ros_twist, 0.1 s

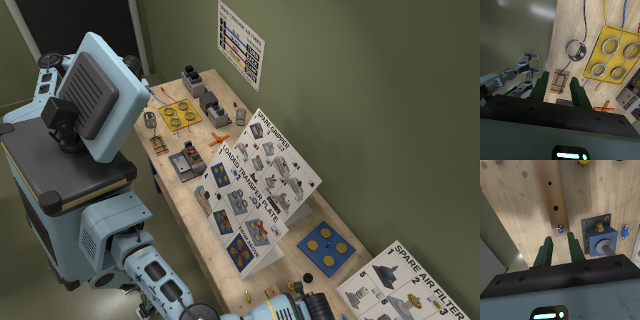R 284 -748 91, 1 0 -100, 98 -22 1, 29. L 401 325 172, 1 0 -100, 98 -21 1, 41. Base. Camera -39 -719 1170, 45 42 -79, 73 -68 6

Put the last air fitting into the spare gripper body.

right_twist: {linear: {x: 0.002, y: 0.000, z: -0.119}, angular: {x: 0.00, y: 0.00, z: 0.03}}
right_gripper: {position: 0.029}
left_twist: {linear: {x: 0.000, y: 0.000, z: 0.000}, angular: {x: 0.00, y: 0.00, z: 0.00}}
left_gripper: {position: 0.041}
cmd_vel: {linear: {x: 0.000, y: 0.000}, angular: {z: 0.00}}
